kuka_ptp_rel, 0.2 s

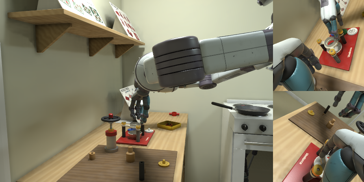R joints 78 37 -63 69 101 -84 -79, 755 -198 115, -2 -2 -100, -25 97 -1, 53, tips 21 8 153, 21 108 154, 9 54 93. L joints 95 45 -91 112 57 -54 38, 676 48 190, 0 0 -100, -80 60 0, 49, tips 21 -23 153, 30 -93 155, 6 -93 154. Torso joints 521. Base. Camera 282 1089 457, 37 -92 -12, -93 -37 -1

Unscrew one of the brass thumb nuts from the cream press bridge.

R: PTP_REL {A1 1.80, A2 -1.44, A3 -1.90, A4 -2.50, A5 1.21, A6 -4.24, A7 -7.58}
R: GRIP(52.8)
L: PTP_REL {A1 0.10, A2 -0.01, A3 0.04, A4 0.33, A5 -0.22, A6 -0.26, A7 0.31}
L: GRIP(49.4)
SET_base({forward 0.3, left 0.2, turn_left 0.01})
